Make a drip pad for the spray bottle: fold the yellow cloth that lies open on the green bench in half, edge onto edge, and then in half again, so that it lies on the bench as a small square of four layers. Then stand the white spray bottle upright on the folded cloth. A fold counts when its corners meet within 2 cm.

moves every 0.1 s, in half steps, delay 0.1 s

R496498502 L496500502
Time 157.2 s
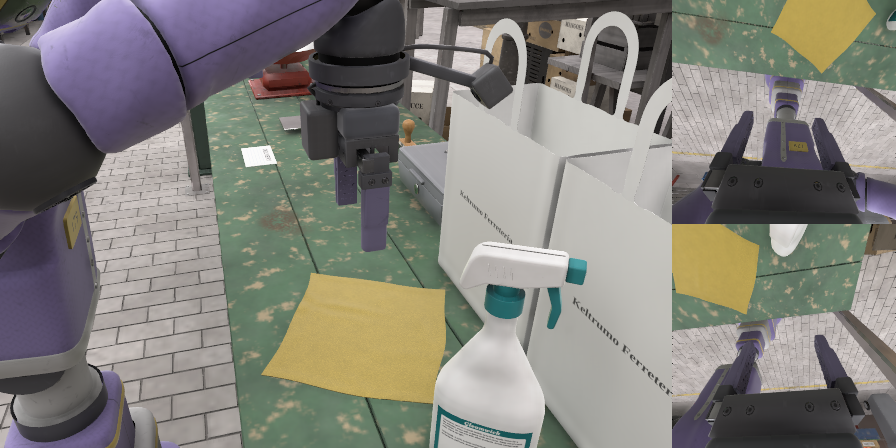C529 R502551346500600500524500403068e456519317 L472536420500600500524500403068e427501451

R496504502e510512504 L496504502e514516505
R497516503e517536502 L497516503e529542516
R499530501e521560501 L499532501e537566519
R499542501e523572499 L500544503e539578517
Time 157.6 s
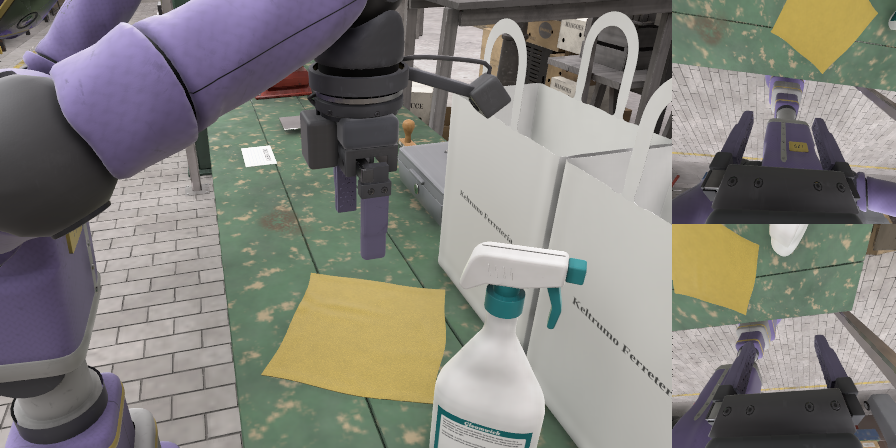C529 R502553346500600500524500403068e458523317 L472539420500600500524501403068e429505453

R497552503e520574500 L497552503e536582518
R496552502e517568500 L496550502e531578513
R494546500e514560503 L496546502e528570508
R496538502e510546504 L496540502e524562504
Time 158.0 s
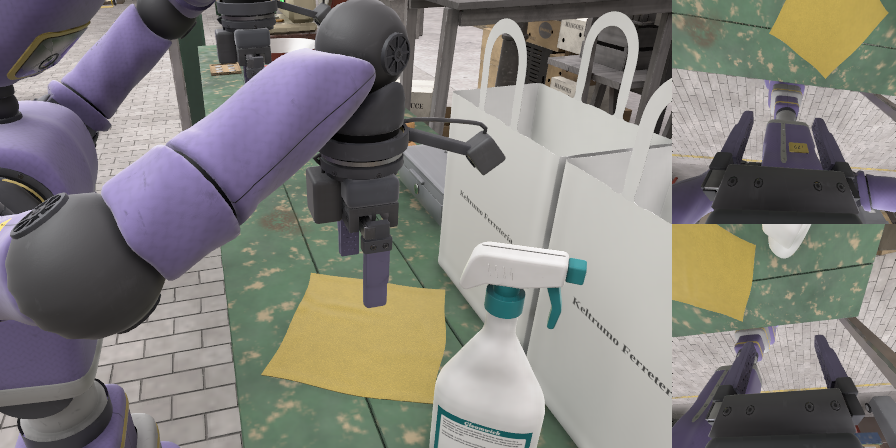C529 R503565346500600500524500403068e461539316 L473551420500600500524500403068e436522458

R496536502e509540505 L496538502e523560502
R496536502e507540504 L496538502e520558500
R496538502e507540504 L496538502e517552500
R496536502e507538504 L496536502e511544500
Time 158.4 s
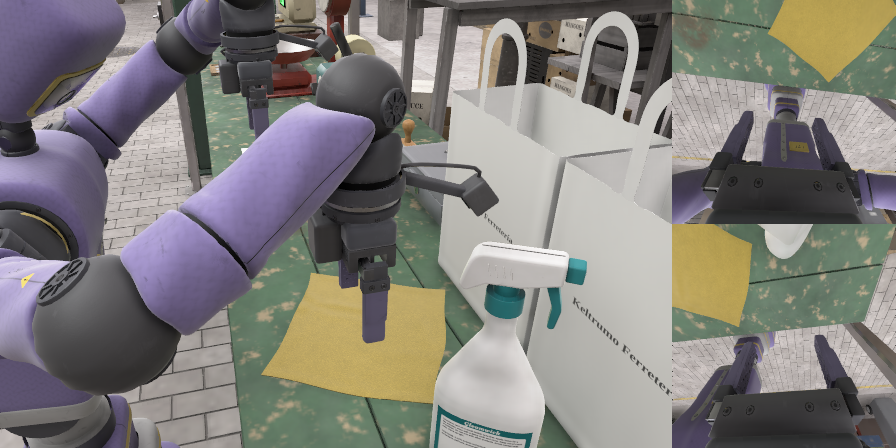C529 R503574346500600500524500403068e462549315 L473560420500600500524500403068e440536459

R494524503e507532507 L494524500e507536496
Re504516507 L494508500
hold
R496498502
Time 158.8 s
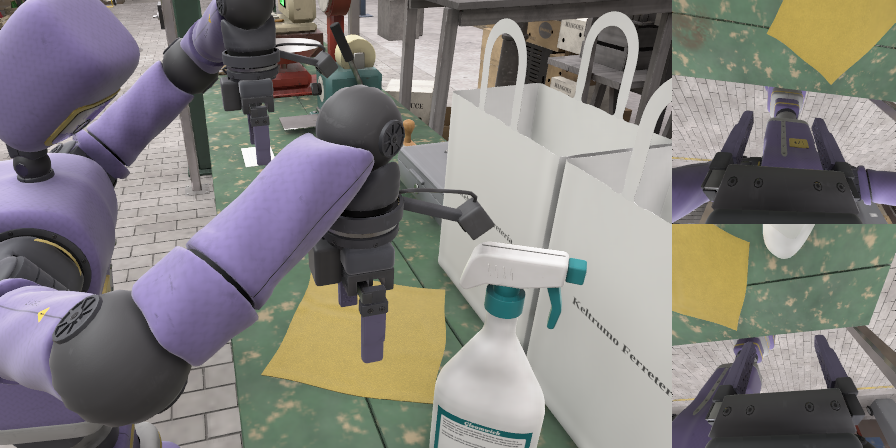C529 R502578346500600500524500403068e462555315 L472564420500600500524501403068e442543459

L496502502
hold
R497502503500500500496 L497502503500500500496
R503518511501504496500 L498520517501504496500e491504519
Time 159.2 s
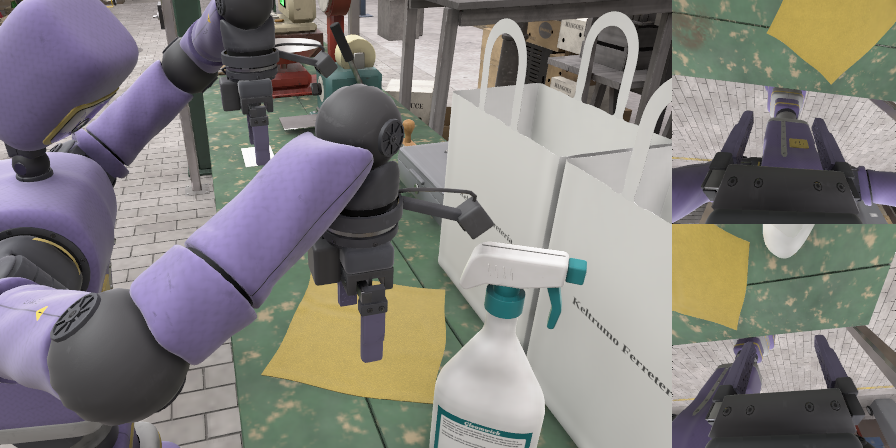C529 R502578346500600500524500403068e463555315 L472564420500600501524501403065e442543459

R509540522501510490490e501506499 L499542533500510492493e477508539
R516558538501516484500 L500562541501516487500e470514549
R522570549504520482493 L504578542503520486493e474528550
R530574559502522480500 L509584528501522484500e488540541
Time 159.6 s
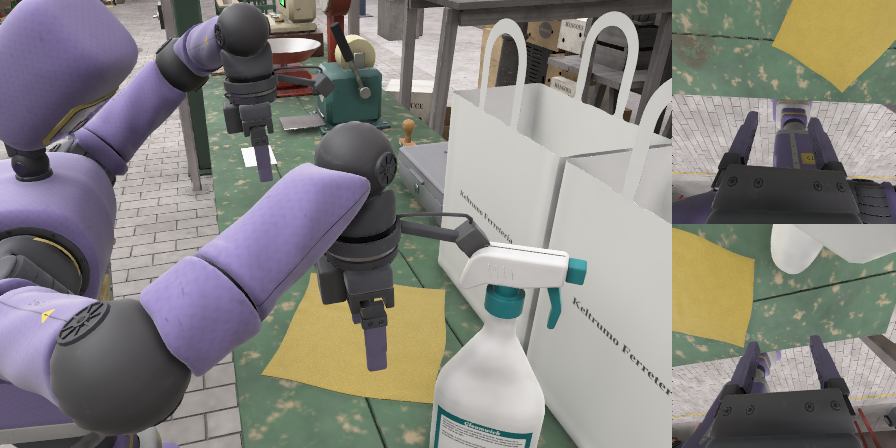C529 R506591354510599501513500401051e463558315 L473578428508600501512500401051e435546469

R535570564502522480493 L514586511500522483494e499544530
R538564573502522480500 L520582494500520483500
R540558577501522479494 L521578478500520483494
R541552581501520479500 L525576463500520483500
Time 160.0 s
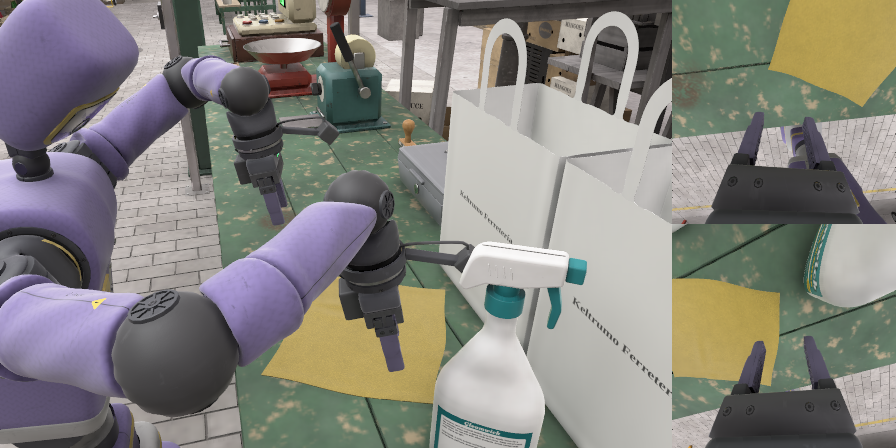C529 R514604367523597499498499400038e469560321 L477594428520598500498500400039e435553474

R542546584500520480495 L527572448498520484495
R543540582498518482500 L530566437497518486500
R541532581498516482497 L530560431497516486497
R534524571498514484500 L527550434497514489500
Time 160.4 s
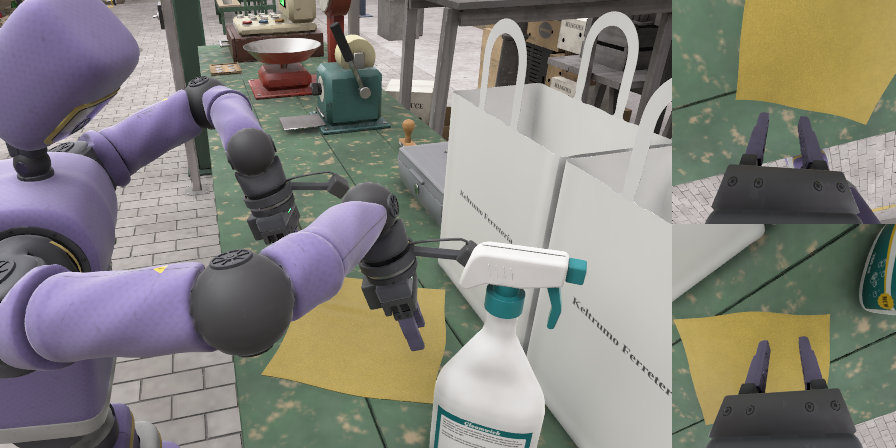C529 R524614386535593493483499401030e477564338 L484611416530595495483500401031e443560470

R527518556500512489500 L521538446497512492500
R515510534500508492500 L512520467
R503502511 L504504487500502497500
hold
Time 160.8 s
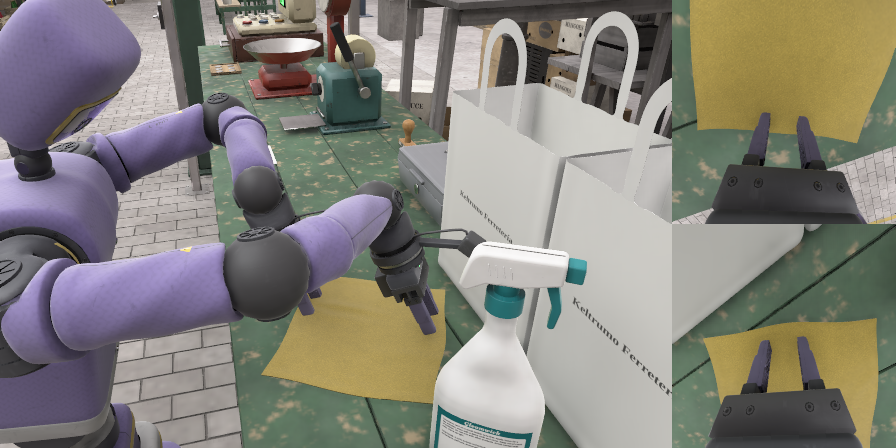C529 R529618396541591489476499403030e479567354 L488618406534594491476500403031e451565462

L497498500
hold
hold
R496498499
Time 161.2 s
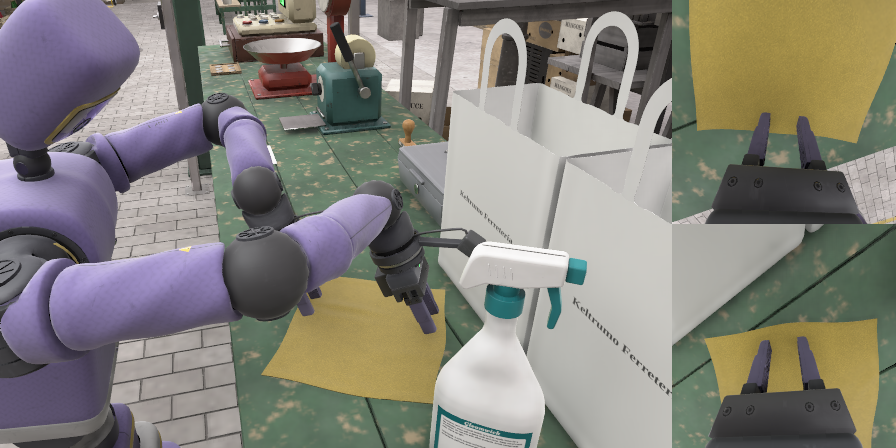C529 R530618396541590489476500403030e479567354 L488618406534593491476500403031e451565462

hold
hold
R494516494 L496516499
R494532492 L496534496
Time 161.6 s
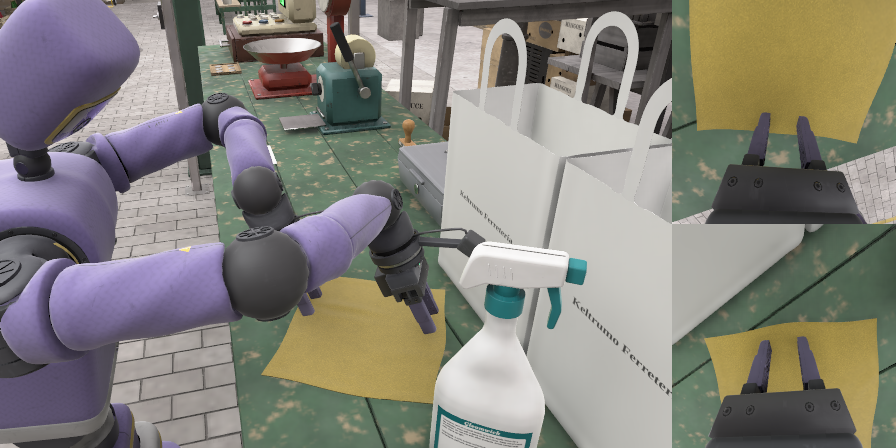C529 R529618396541590489476500403030e479567354 L488618406535593491476500403031e451565462

R494532494 L496534496
R496526499500500500493 L496526499500500500492e504512496
R496514499 L497514500e503506497
R497512500501500501490 L499512501500500500490e501504499
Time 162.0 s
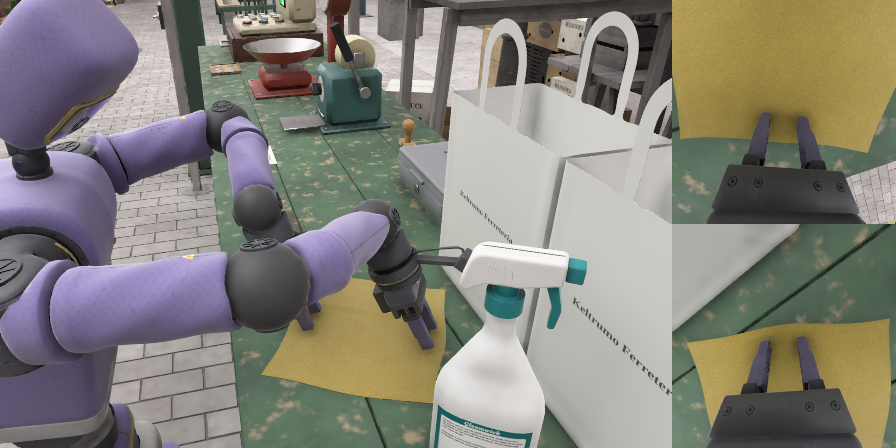C529 R529624395542590489475500403030e480570353 L488624406535593491476500403031e452568461

R499510499500500503490 L499510501e501504499
R500510500499500501490 L500510500500500503490e503508497
R500510500500500500493 L500510500500500503490
R499512499501500501495 L500512500500500500494
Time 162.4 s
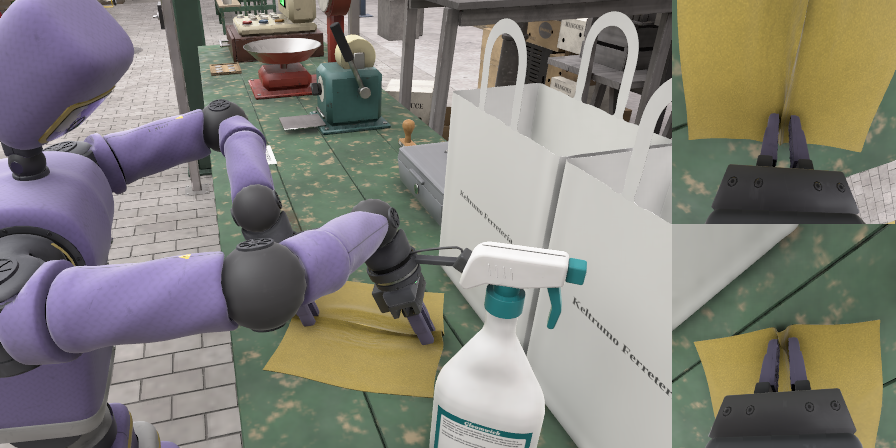C529 R529624395542590489475500403006e480570353 L487624406535593491476500403012e452568461

R500510497 L500510500500500500494
L500510500500500503494
hold
R500512497
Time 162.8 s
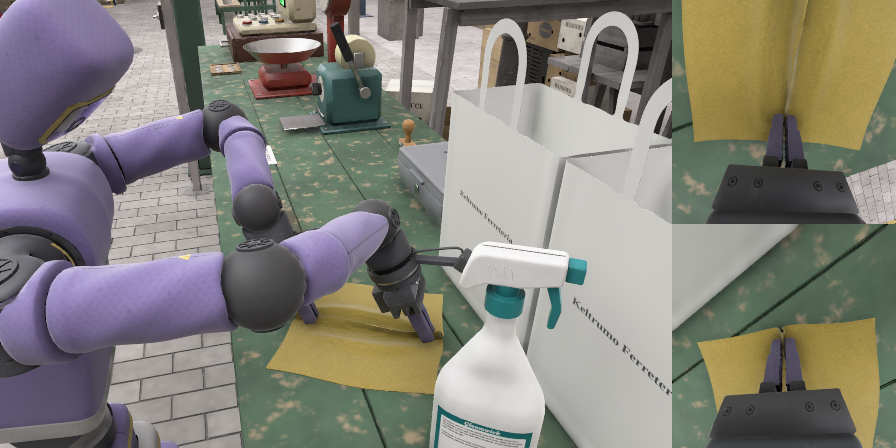C529 R529624395541590490475500403004e480570353 L488624406535593491475499403003e452568461

L500512500
hold
hold
hold
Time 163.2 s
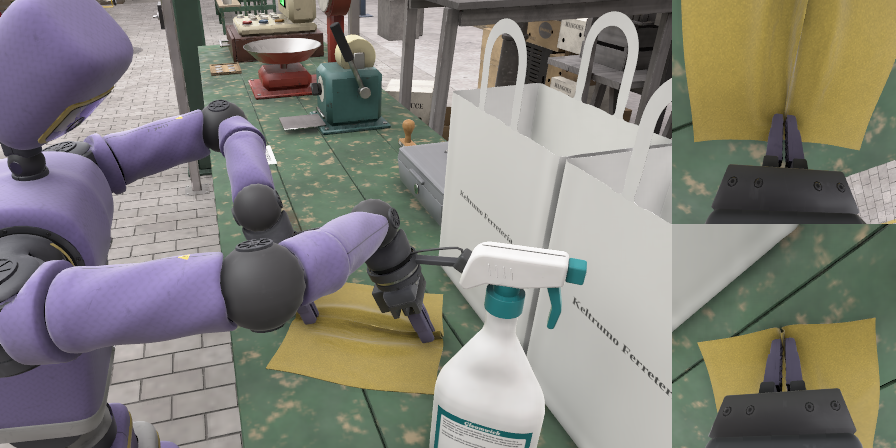C529 R529624395542590490475500403004e480570353 L488624406535593491475499403004e452568461

hold
R499484499 L499484501
R499454501 L499454504
R496420507500502500500 L496422510501504499500
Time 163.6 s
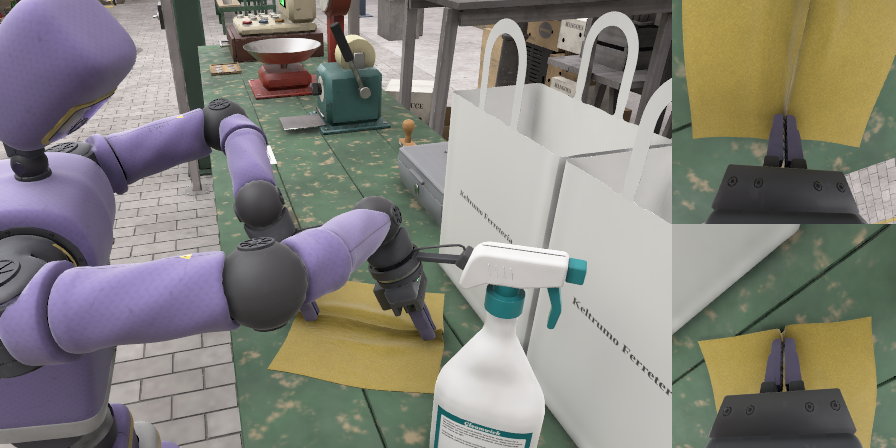C529 R530620395541591490475500403003e479568353 L488620407534594491476499403002e451566462

R489402514501506499500 L493404521503506497500
R485404524501512499500 L494404538501512499500
R488416533501518499500 L498416557503518500500
R490436543504522498500 L502436574504522498500
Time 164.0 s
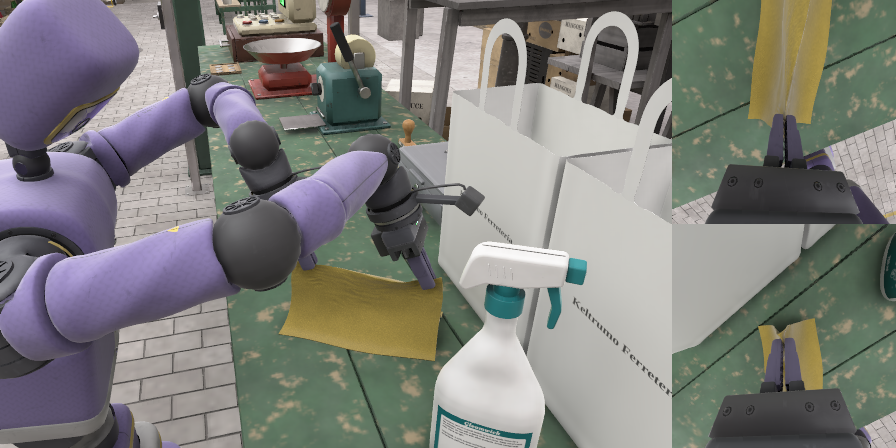C529 R528601399541591488469501405003e478561357 L488602413534593490469501405002e446559466

R487456548506524497500 L502456582504524498500
R487476543503522497500 L502474574504522498500
R488490530503518497500 L500488558504516498500
R492498512 L499496530503508497500
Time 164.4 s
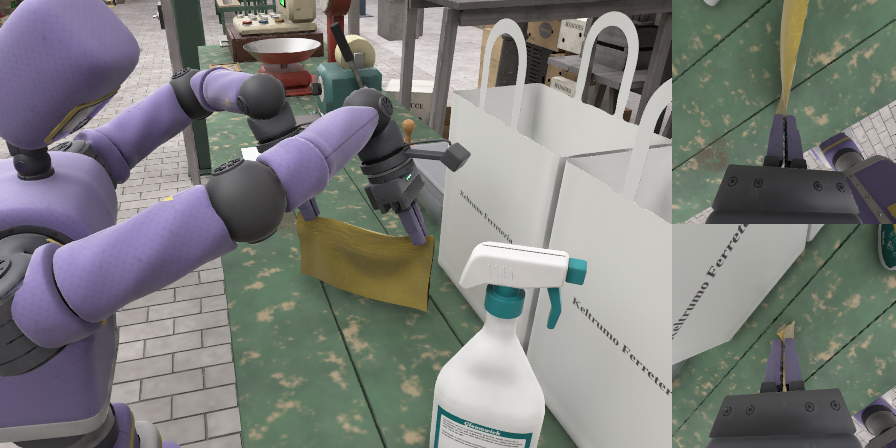C529 R526593410539590483453504412003e473557371 L488593429533593486453504412002e436558476

R496500499 L499498507
hold
R496500496500500500500 L498500496501500501500
L499500499
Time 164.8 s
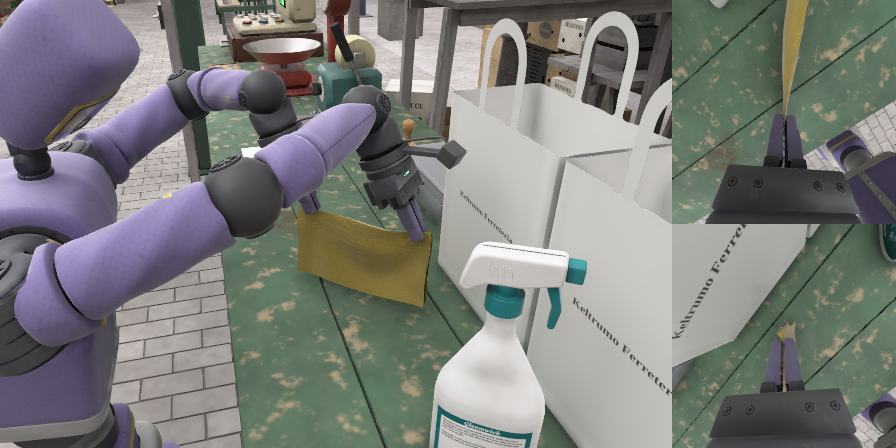C529 R526593411539590483451505413003e472558375 L489593432533593486451505413002e434559477

hold
R494500494
hold
L497500494
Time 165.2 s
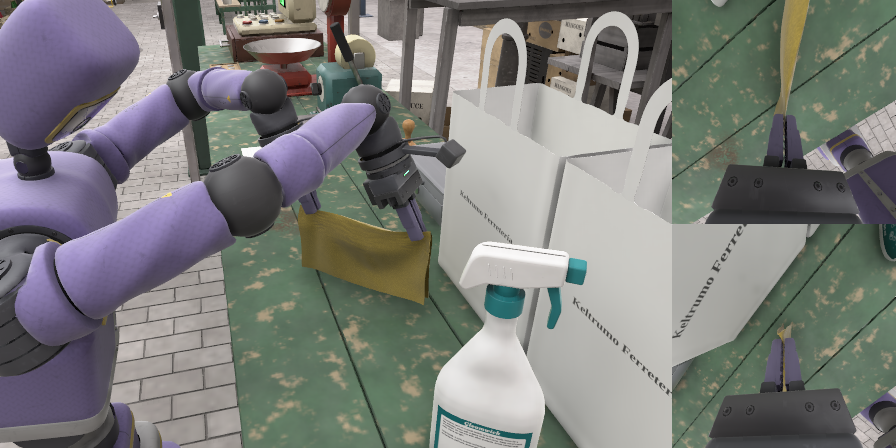C529 R526593411539590483451505413003e472558375 L489593432533593486451505413002e434559477

L498500493
hold
L497498497
hold
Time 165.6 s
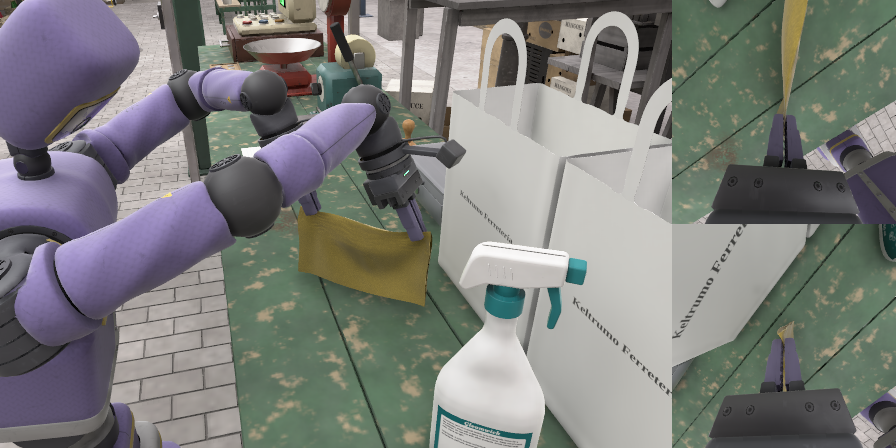C529 R526593411539590483451505413003e472558375 L489593431533593486451505413002e434559477

hold
hold
hold
hold
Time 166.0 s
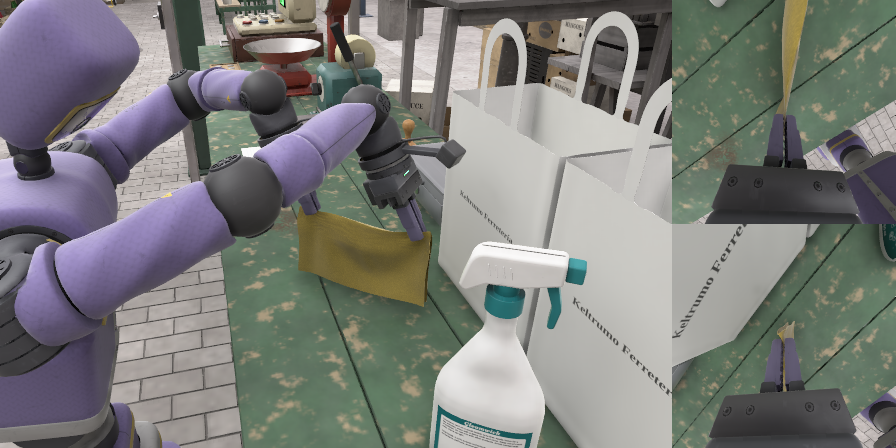C529 R526593411539590483451505413003e472558375 L489593431533593486451505413002e434559477

hold
hold
hold
hold
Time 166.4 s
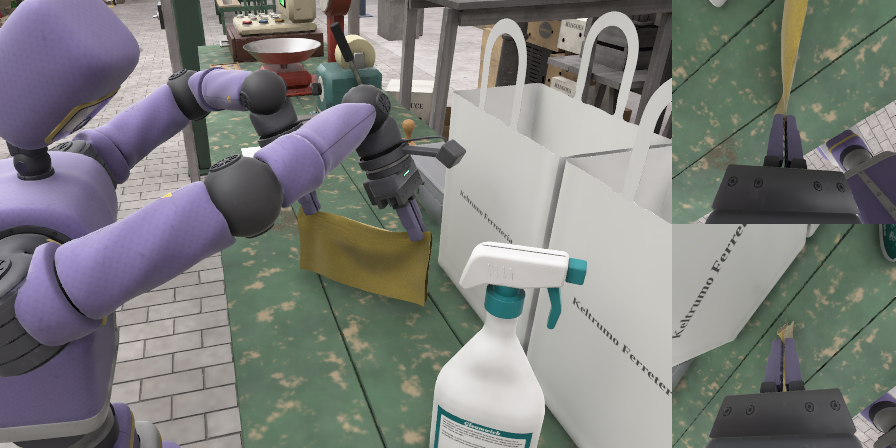C529 R526593411539590483451505413003e472558375 L489593431533593486451505413002e434559477

hold
hold
hold
hold
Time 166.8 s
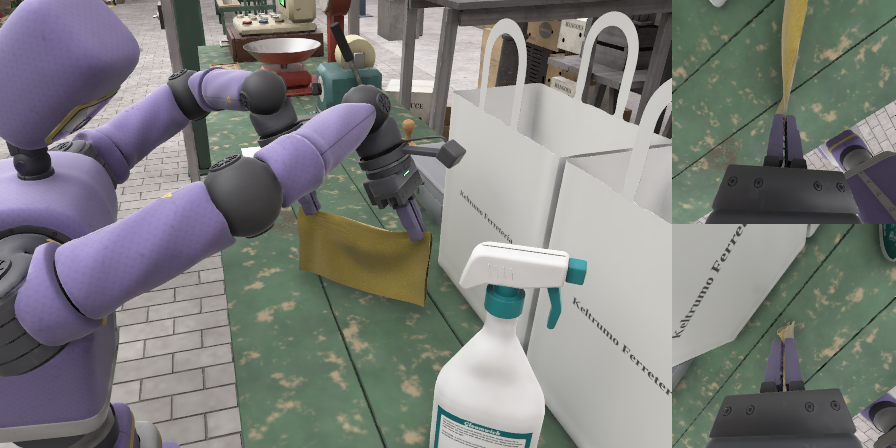C529 R526593411539590483451505413003e472558375 L489593431533593486451505413002e434559477

hold
hold
R487518479506500497500 L488518480506500497500
R478538462513500493500 L478536462513500493500e514496488
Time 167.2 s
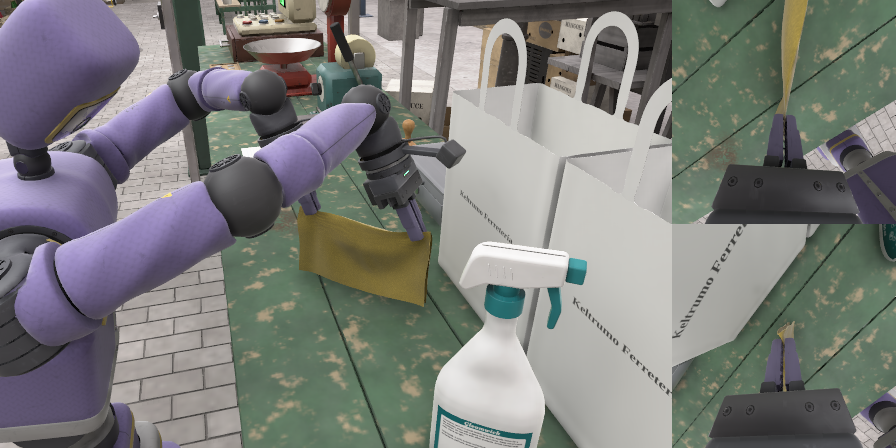C529 R525594410540590484451507413003e474557370 L488595430534593488451507413002e435559477

R475542451515502493500 L476540455514500491500
R473542453517502491500 L475540457514500491500
R471544453518500490500 L472544454518500490500
R466546448521500490500 L469544448522500488500
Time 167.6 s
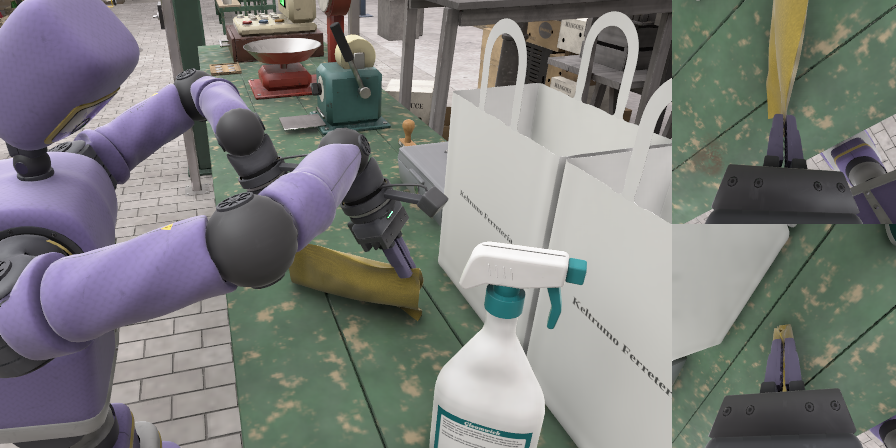C529 R521603401546588494452519415003e477558354 L483603422540592498452519414002e438558474

R471542450521500490500 L472538451521500490500
R475536457521500490500e490522430 L474534458520500488500
R475534460522500488500e484522432 L474534461522500488500
R474534458525500485495 L474534458524500487500
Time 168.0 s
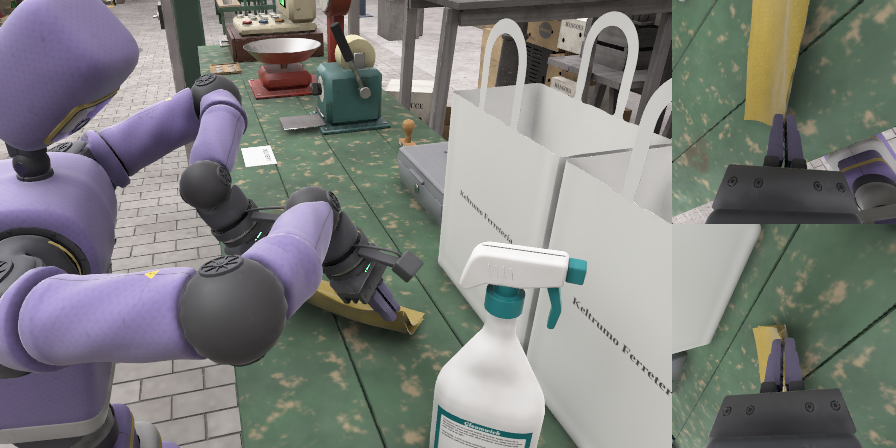C529 R515612391554584508454537419003e476563335 L478612412549586513455537419002e449558461

R475534460524500487500 L475532460524500487500
R475532462521500490500 L475530462521500490500
R477528467517500491500 L477528467515500493500
R480522472513500493520 L478522471511500494520
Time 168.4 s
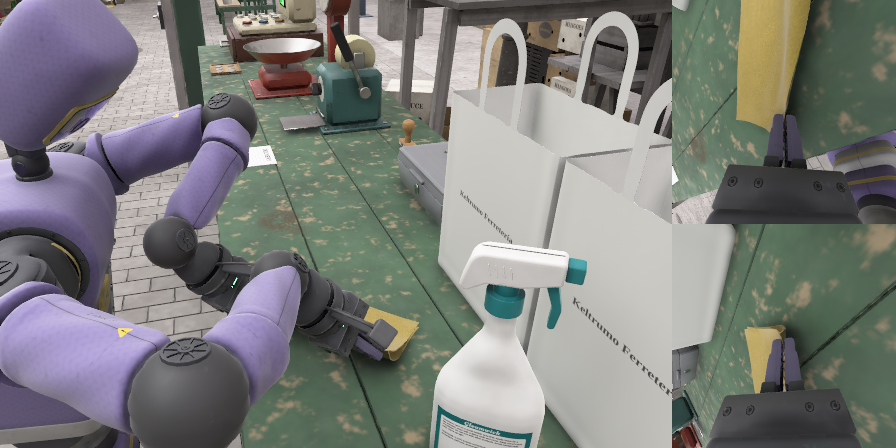C529 R510619382561576522459555427002e470570319 L473619403556578527459555427002e457559441

R487510485 L485512483507500496500
L496502496
R499496501
R496496496 L496496496
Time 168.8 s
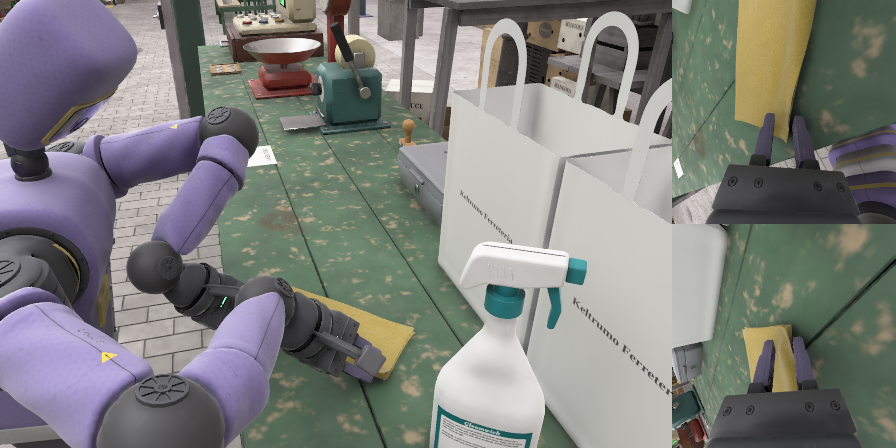C529 R508621379563573526460559430022e466573314 L471621400558575531461559430022e459562432

R487480482 L487480482e493474482
R479462469500500500503 L478462471499500501504e488460475
R478458471497492500500 L478456479497502500500
R484464482494484503500 L486460497496500502503
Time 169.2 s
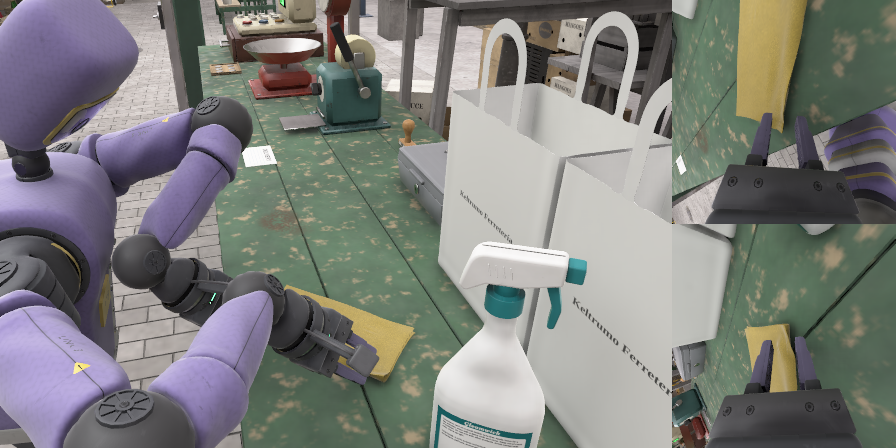C529 R505616374563573526461559429025e462572309 L468616395558576530460559429026e457557428

R491474497490476504500 L495466520493500504500e488470536
R496482507489470506504 L499472535493500504504e483462553
R497486511489468506500 L498472542492500503500e480472558
R496488513487466505500 L497472541492500503504
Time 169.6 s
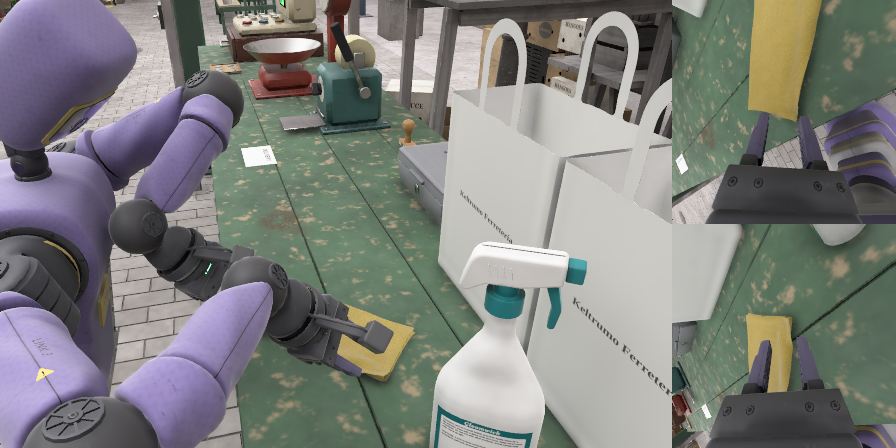C529 R504611373554578532474552419029e458569306 L467609400556579526459554427033e454550435

R495488514486466503500 L498474540493500504500
R495490514486466503504 L500476541493500504503
R493494516487466502500 L500476541492500506500
R492494517487466499500 L500476541492500506504
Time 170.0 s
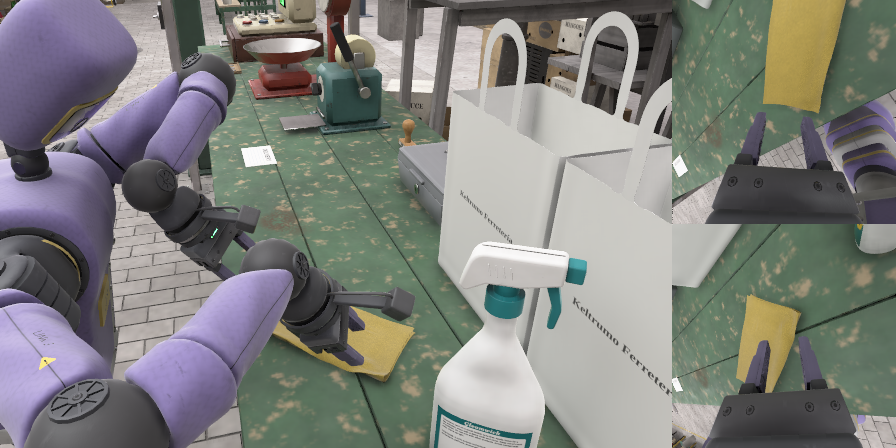C529 R503609376543583537496543410033e459567307 L467603409553582521456548424040e449547450

R491496519487468499500 L500476541493498504500
R492498520486468500504 L500476541493498504503
R491500521484466499500 L500478541492500503500
R489502523486466497500e517486522 L500478541492500503504
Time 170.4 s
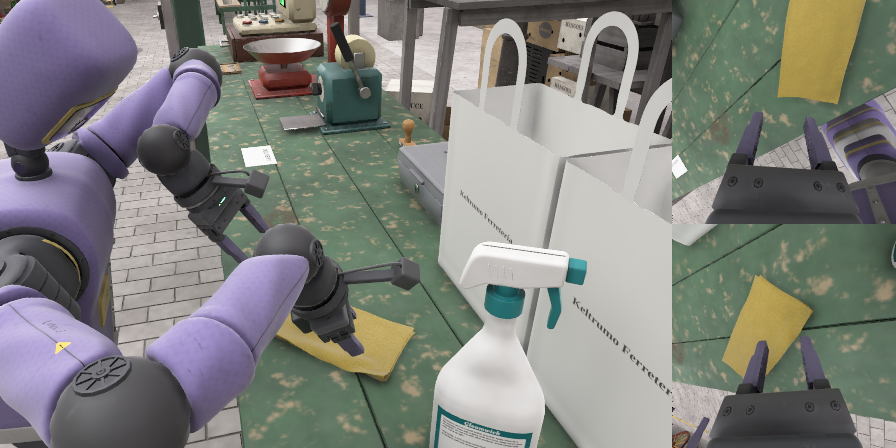C529 R502608381532587538523532408037e463565312 L468597419550586514455540420047e439548467

R488502524487468496500 L498478542493500504500
R488504524487468496504 L500478541493500504504
R488506527489466495500 L500478541493500504500
R488508527489466495500 L500480541493498504503
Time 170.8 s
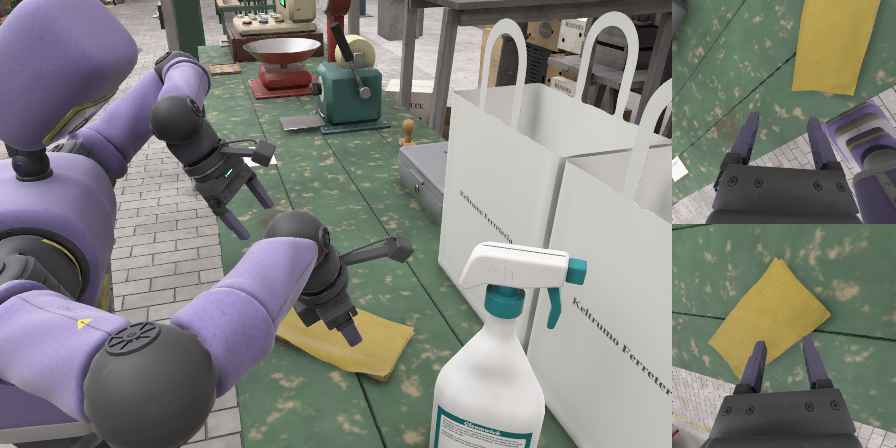C529 R500609385526589537544523413041e466563315 L468593427547588510453534418055e432551475

R487510529489468495500 L500480541493498504500
R487512529490468493504 L498480540493500504504
R485512530490466490500 L499480538492500503500
R484514531490466490500 L499482538492500503504e465510516
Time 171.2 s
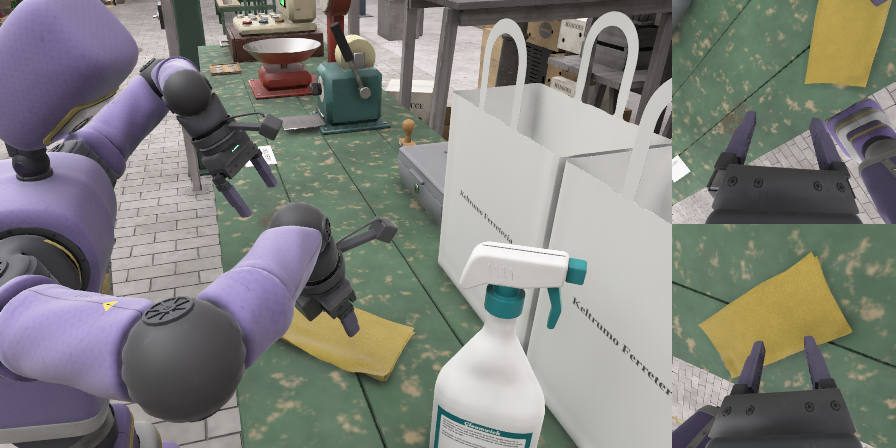C529 R497612392521591535566513426045e470563321 L468589436543590504452527416062e423555482

R484516534491468492500 L500482541493500504500e468512516
R485518533491470492503 L499482538494500503500e478514512
R485516527491472492500 L499486533494498503500
R488512522496478493500 L499488524494498503500
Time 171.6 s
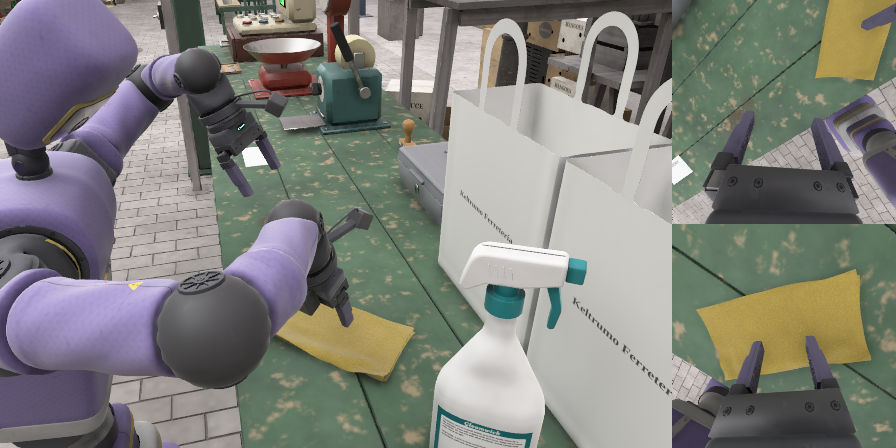C529 R494617400519593533584502446048e474563330 L469585446541591498452520415066e414559486

R492506512498488496500 L499492513
hold
hold
hold
